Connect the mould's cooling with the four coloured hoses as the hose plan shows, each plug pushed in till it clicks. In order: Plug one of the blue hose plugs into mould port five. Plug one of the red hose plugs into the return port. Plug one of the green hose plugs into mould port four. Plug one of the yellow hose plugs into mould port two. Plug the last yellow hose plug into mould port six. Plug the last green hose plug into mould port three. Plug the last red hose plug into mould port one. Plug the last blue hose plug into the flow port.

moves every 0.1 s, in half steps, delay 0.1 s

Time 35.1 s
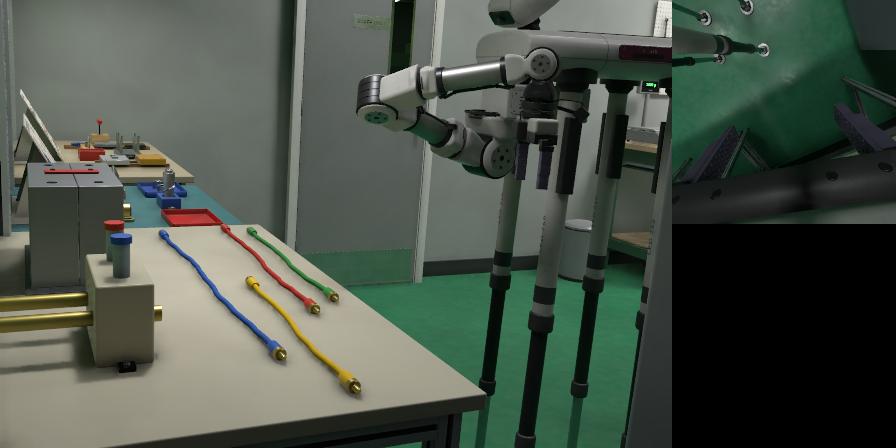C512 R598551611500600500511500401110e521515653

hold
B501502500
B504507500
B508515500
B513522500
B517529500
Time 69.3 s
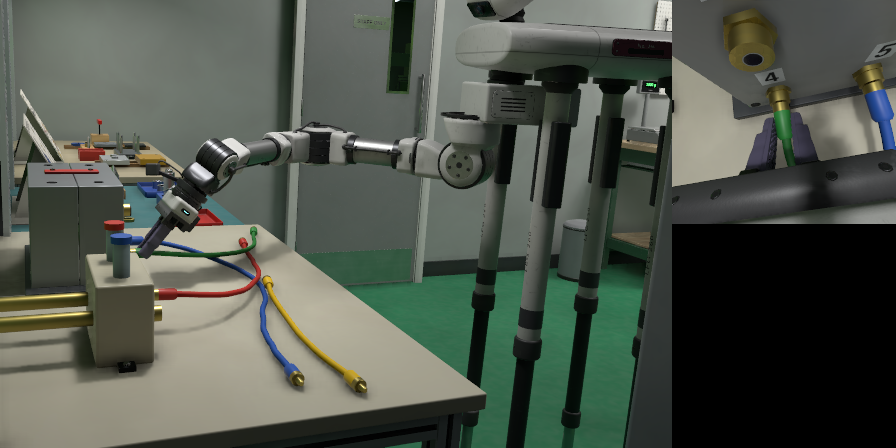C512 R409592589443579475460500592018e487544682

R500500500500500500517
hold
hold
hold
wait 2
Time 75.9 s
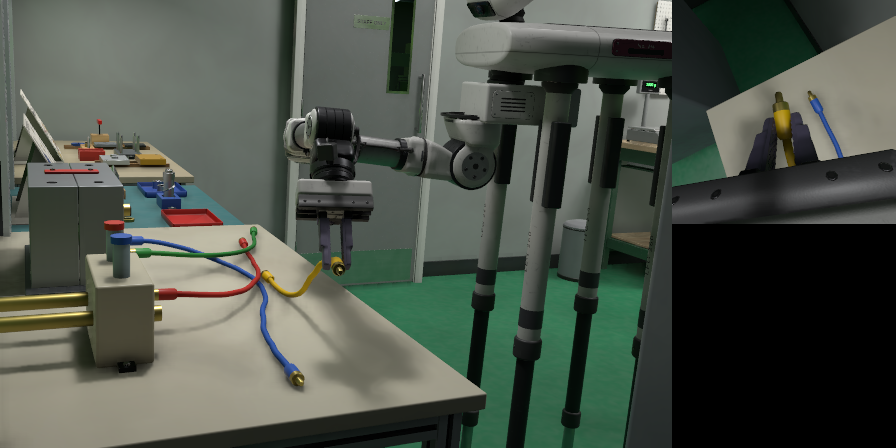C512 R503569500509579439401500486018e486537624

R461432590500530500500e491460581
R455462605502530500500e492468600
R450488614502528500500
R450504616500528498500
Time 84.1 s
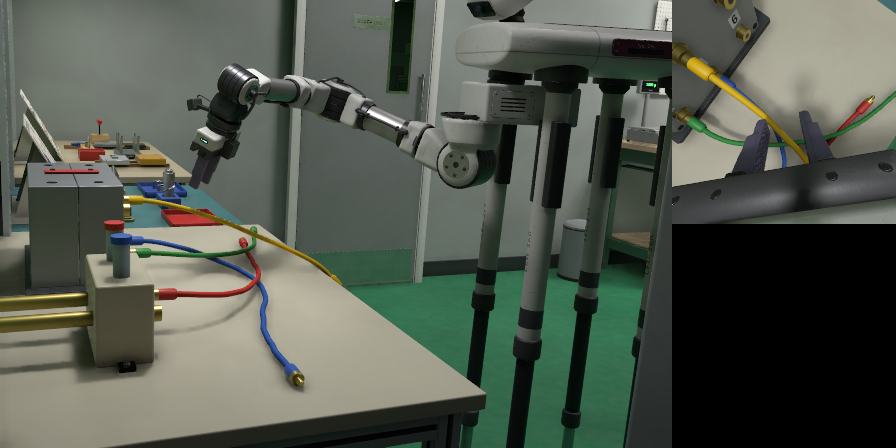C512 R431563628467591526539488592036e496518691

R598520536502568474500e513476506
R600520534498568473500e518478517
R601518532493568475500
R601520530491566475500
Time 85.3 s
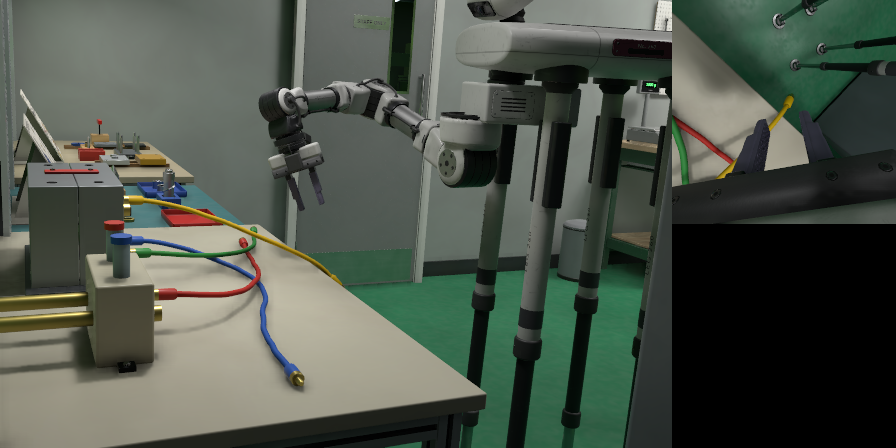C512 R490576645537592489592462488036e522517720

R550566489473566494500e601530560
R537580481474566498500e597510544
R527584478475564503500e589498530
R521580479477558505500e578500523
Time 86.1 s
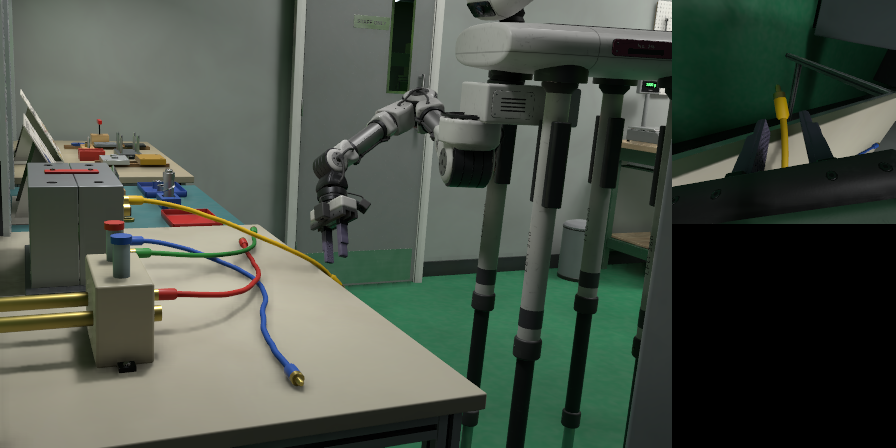C512 R503604639510581442563450441036e554521735

hold
hold
hold
R499508492
R498520484500500502500e473488490
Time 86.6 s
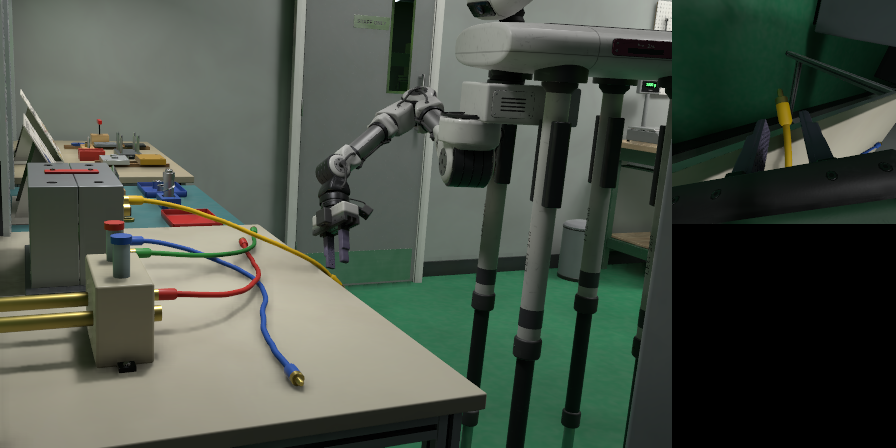C512 R504606639509581442563451441036e553521735

R497528475e456478482
R498532471e448476479
R500528474e451480477
R501524480e460482480
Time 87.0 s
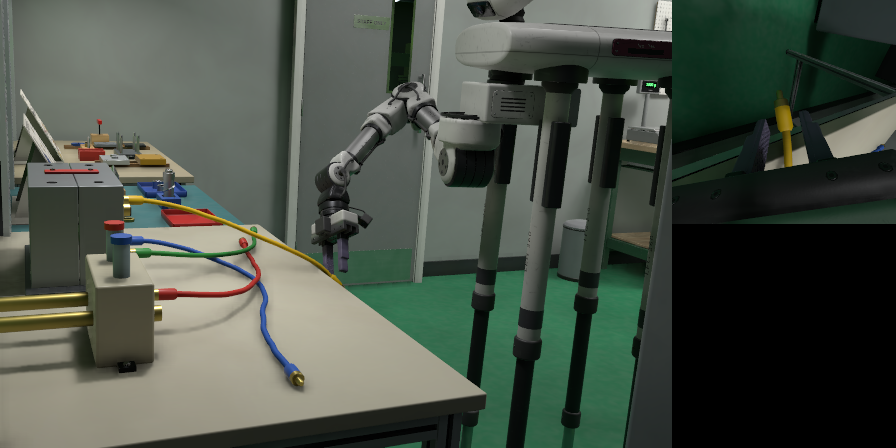C512 R503611634508581442564451441036e545518732

R499512490e476488487
Re491494495
hold
R500500500500500502465
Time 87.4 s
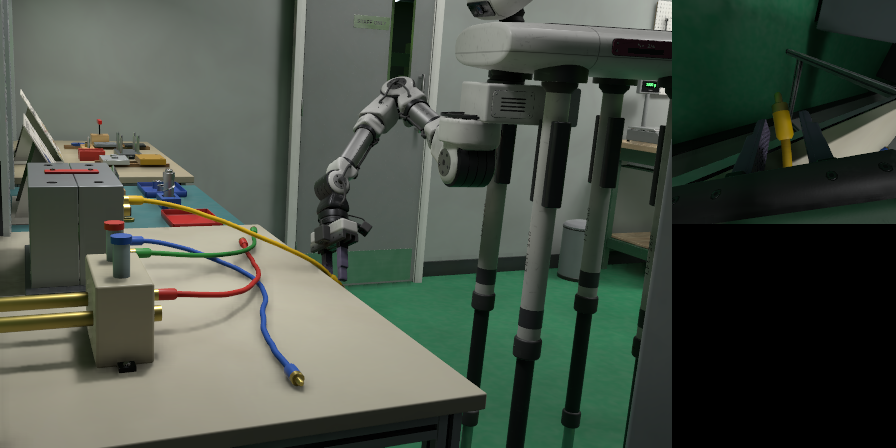C512 R503614632508581442564451441036e539516729

hold
hold
hold
hold
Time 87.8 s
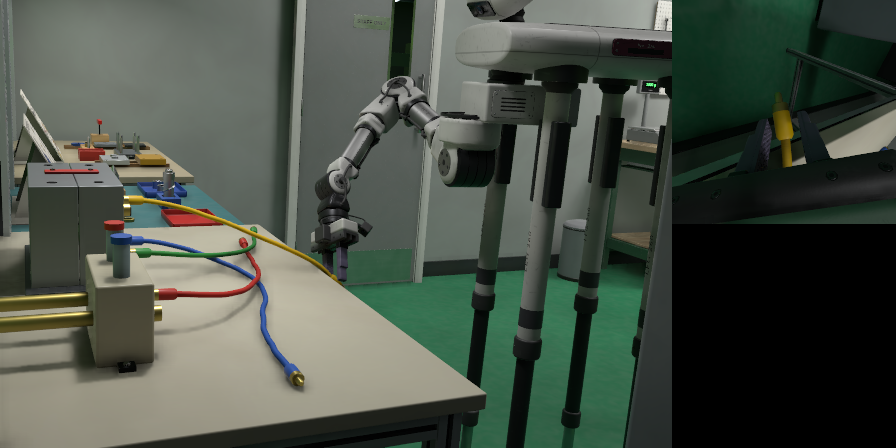C512 R503614632507581442564451441025e540515729

hold
hold
hold
R495480505
R490458513500496498500
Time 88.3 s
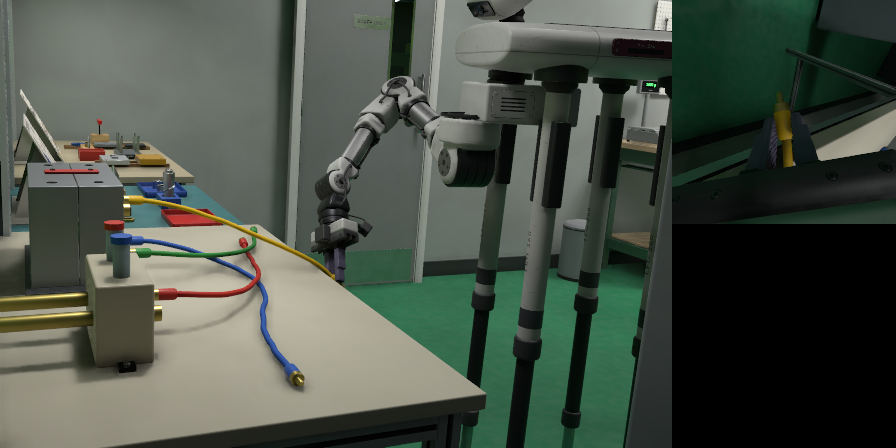C512 R503614632507581442564451441018e540515729

R487440520506482497500
R484434526513466496500
R471438532517454494500e470486482
R456444540521448495500e449490473
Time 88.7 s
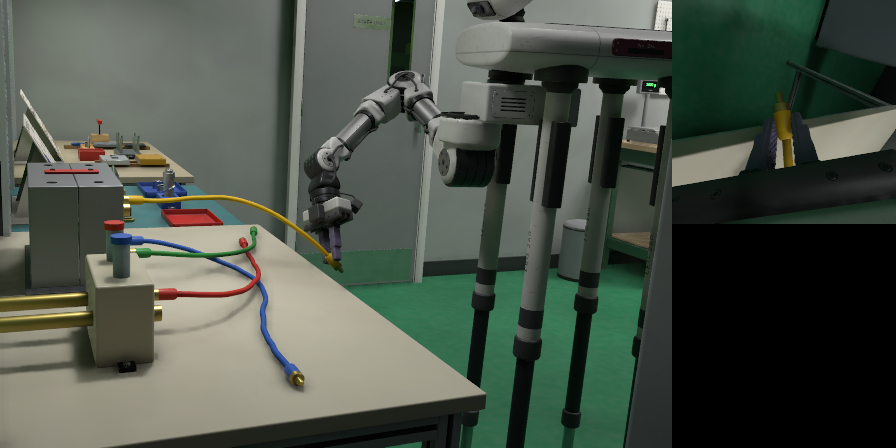C512 R500601637518584449572454449018e543512728

R441454548523444497500e435506473
R434460553522442499500e431516472
R430464555522442501500e431526472
R428466555523444505500e436522469
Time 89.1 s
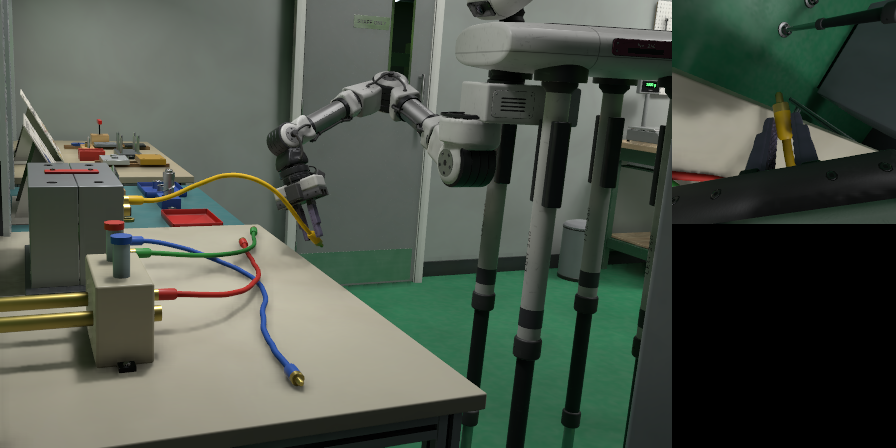C512 R488592647535590473587458474018e532512724

R426466554523444507500e444510466
R426466554523442509500e450514471
R424464554521442511500e457510472
R422466552518444513500
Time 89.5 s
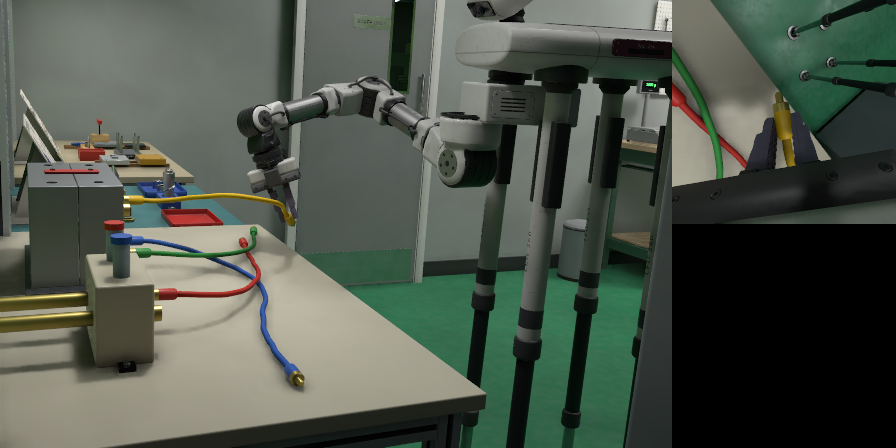C512 R475586656536593498593464501018e520516718

R422466552518444517500
R423466548516442518500
R422470540514442518500
R419478529512444518500
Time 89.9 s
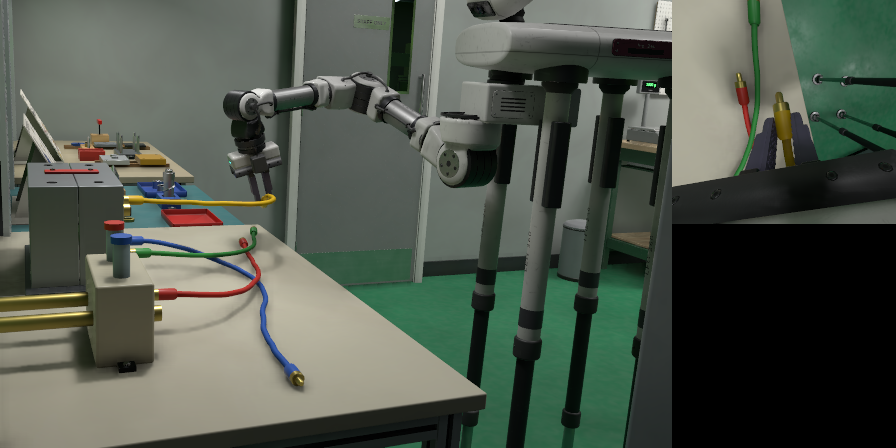C512 R458577668520595524588472538018e515513713

R419488513511442522500
R421494501509442521500
R424504483507442523500
R424512469503442523500e484534502
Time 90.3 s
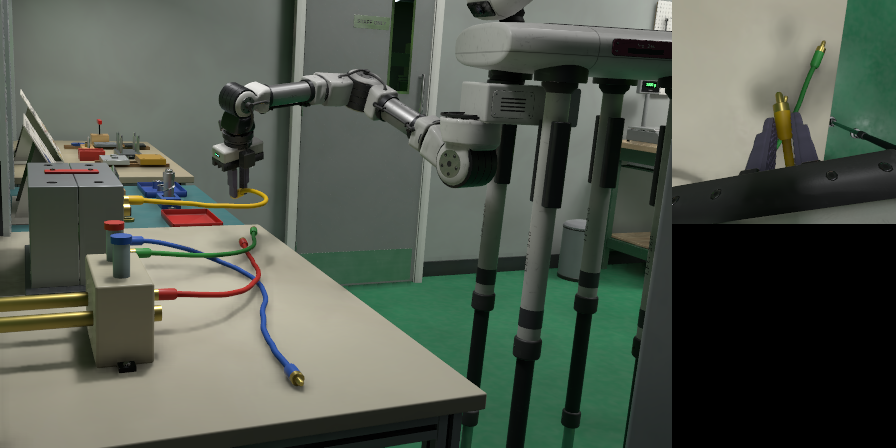C512 R442575670495594533569479569018e513512710

R425522455501442522500e479552505
R425526447499442522500e478550501
R427528441499442522500
R428528439497442522500
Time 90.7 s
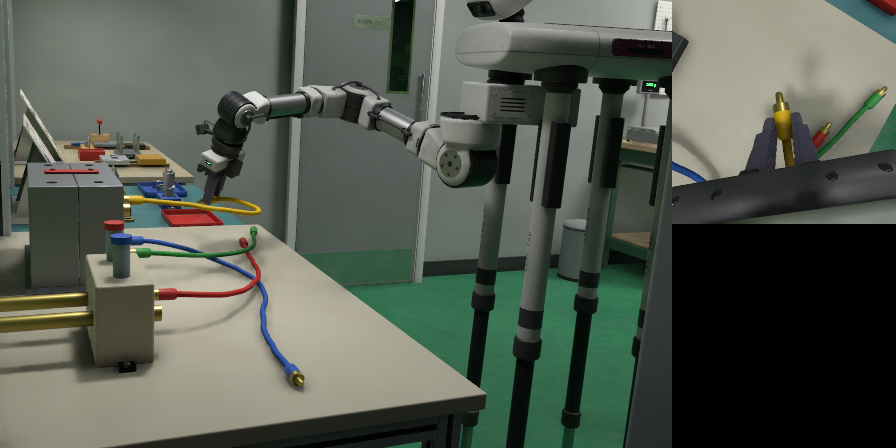C512 R428578663472592528543486589018e509520710

R430528440493442521500
R430528440491442521500
R431532442489442519500
R435536445489442519500
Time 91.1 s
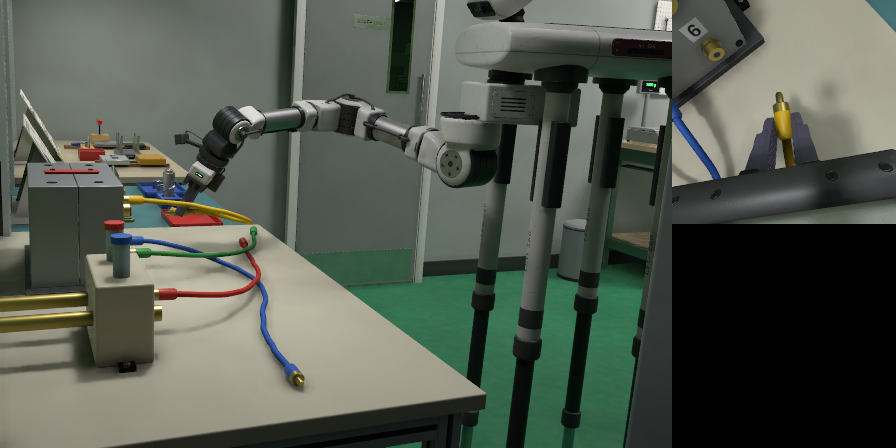C512 R412584649449586506501494600018e506528709

R438538453488446516500
R443534462490454515500
R450522471493468509500
R459510478495480505500
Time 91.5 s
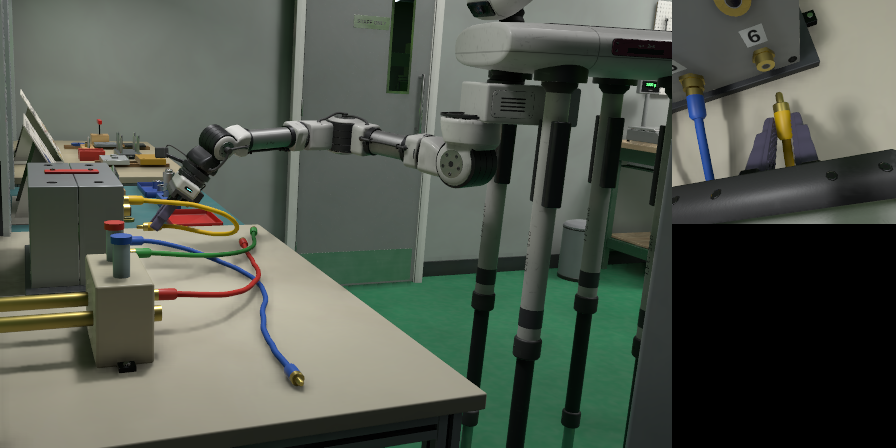C512 R400591640443580481467499594018e504540709

R476502487497490504500
hold
hold
hold
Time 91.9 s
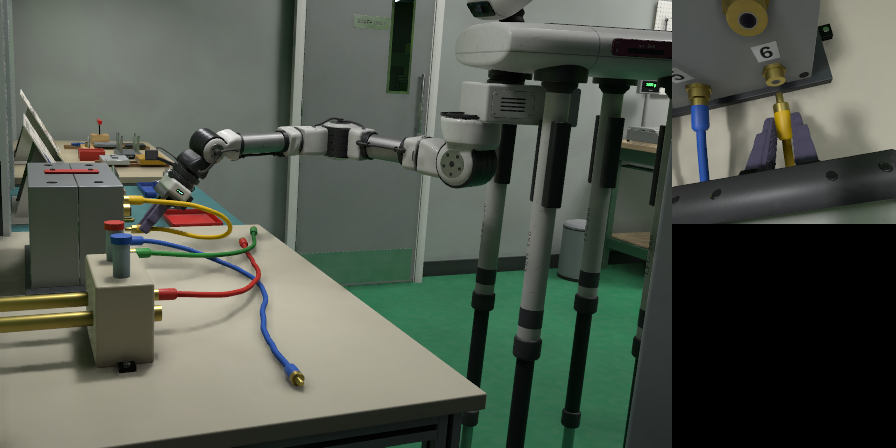C512 R396592638443579476461499592018e501543706

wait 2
R491502495
R483506490
R478506487
R477502489
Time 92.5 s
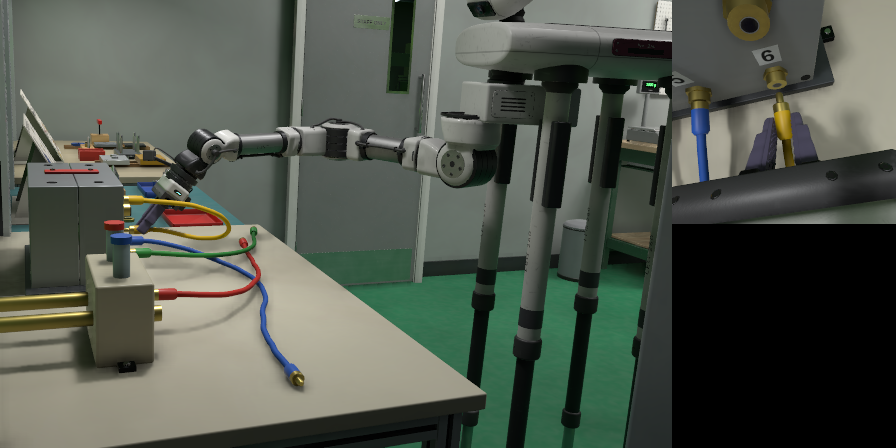C512 R394592637443579476461500592018e500544705

R477498491
R473498488
R466498485
R460500484
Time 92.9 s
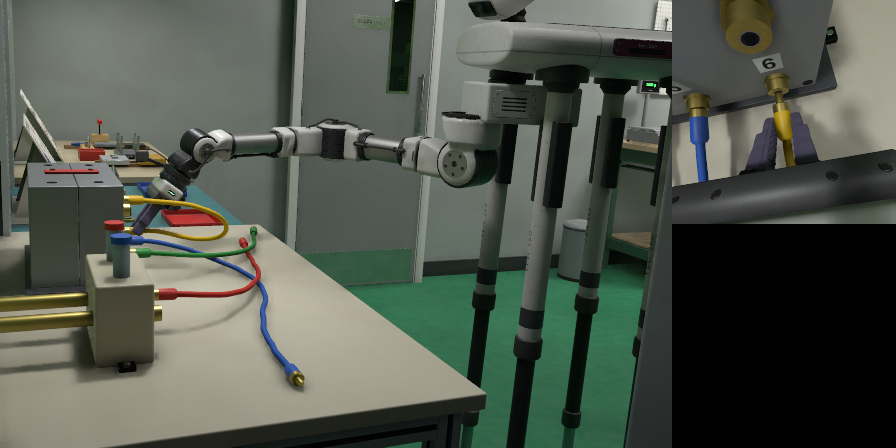C512 R392593636446581477460500592018e498544701

R466502485
R471502488
R488504496
R498504500
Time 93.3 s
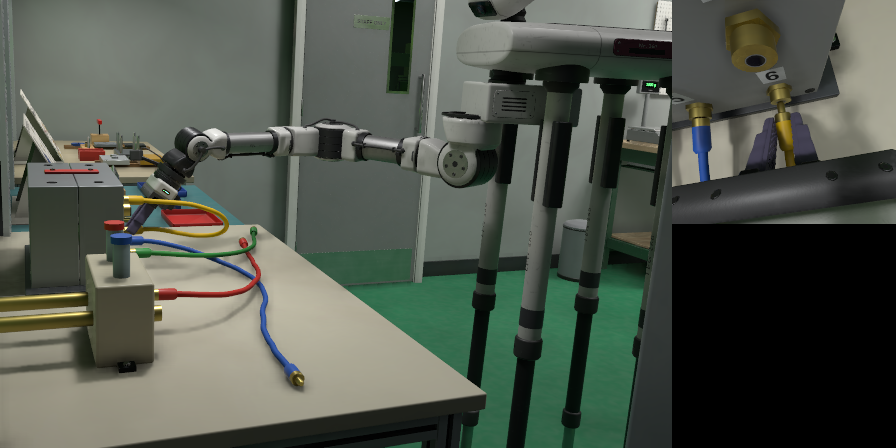C512 R390592635446581477460500592018e496544699

R500504500
hold
hold
R500498500
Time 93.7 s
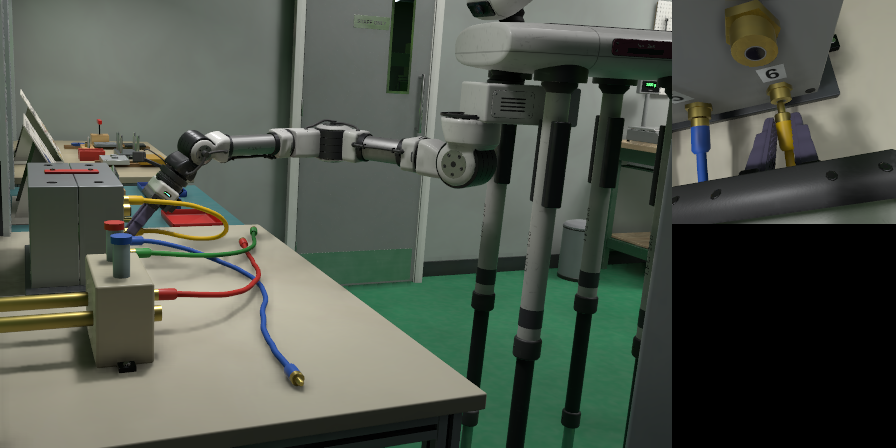C512 R390593635443579476461500592018e497544701

R504498503
R507498505
R511500506
R512500504
R512500504
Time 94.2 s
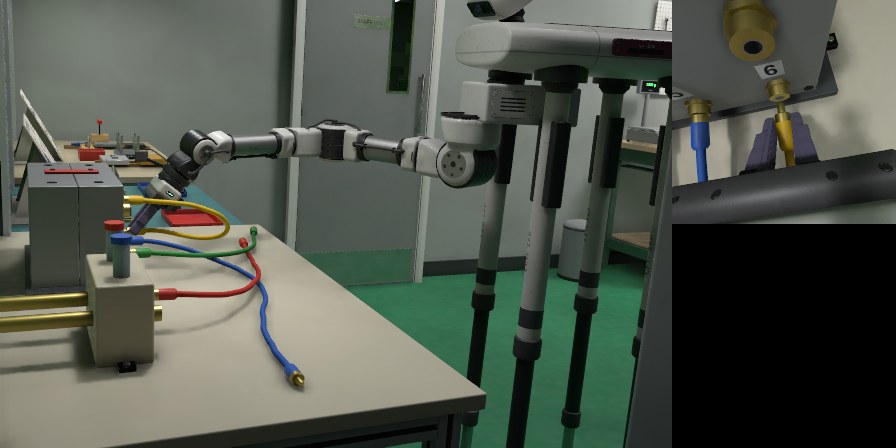C512 R391593636443579476461499592018e498544702

R511500506
R511500506
R511500506
R510500503
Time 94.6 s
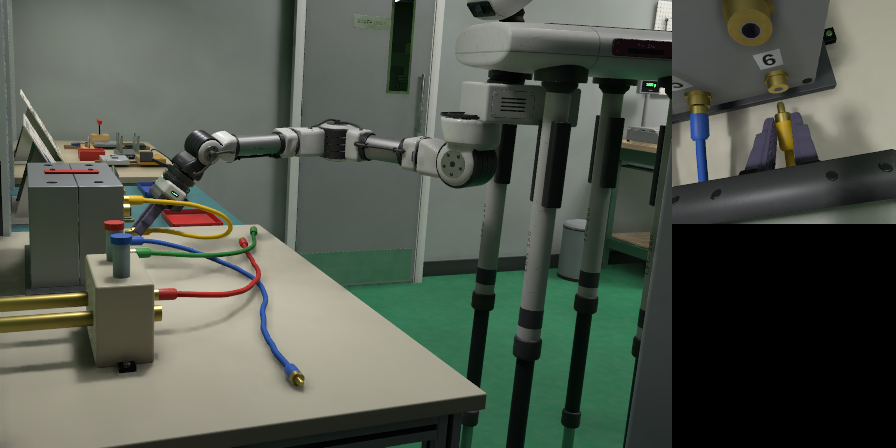C512 R393593637443579476461499592018e500544704

R510500503
hold
hold
hold
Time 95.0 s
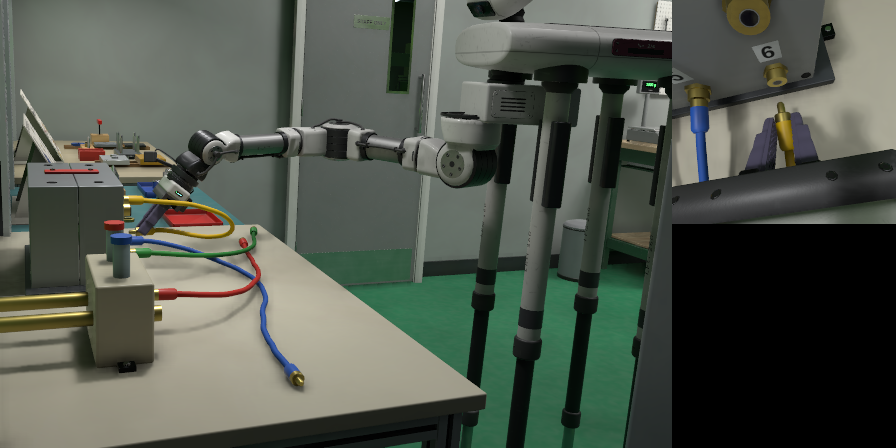C512 R395593637443579476461499592018e501544706

R486494496
R475490492
R475492490
R485496494
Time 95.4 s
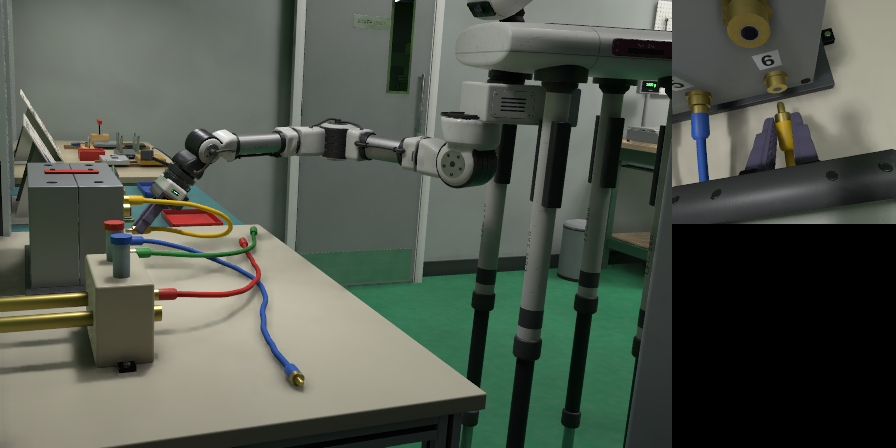C512 R393592637443579476461500592018e499543704

R488498496
R489500494
R489500494
R490500497
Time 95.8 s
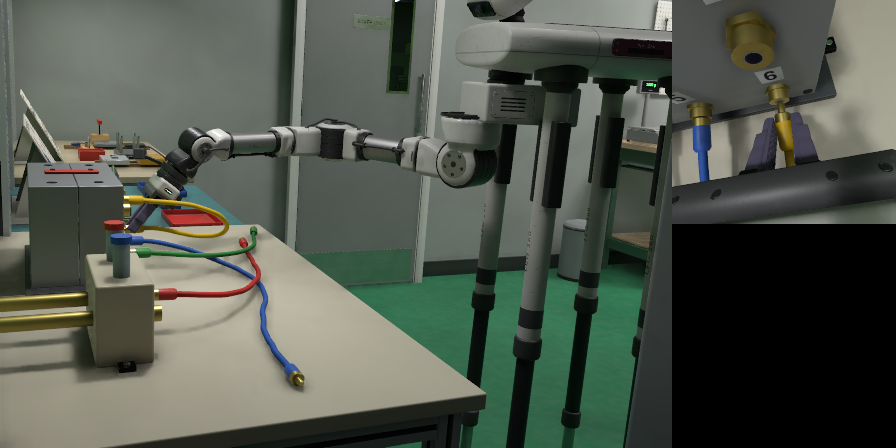C512 R390591636443579476461500592018e497544701

hold
hold
hold
R488500496
R481500491
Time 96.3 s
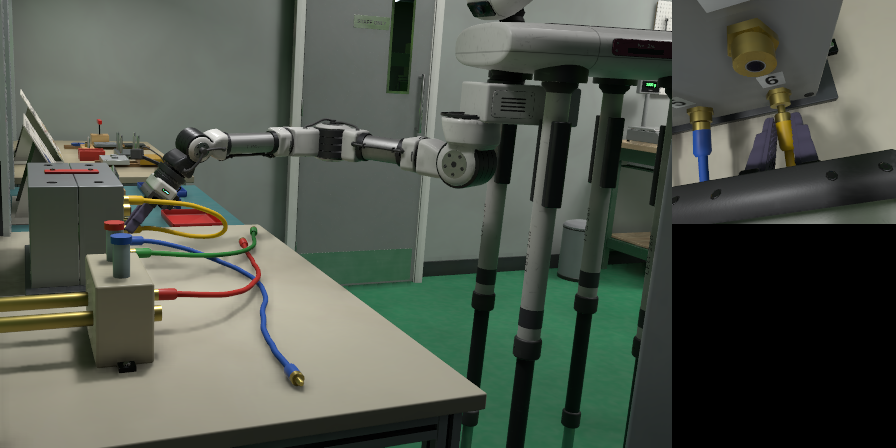C512 R389592635443579476461500592018e497544700

R475500490
R475500490
R477500491
hold
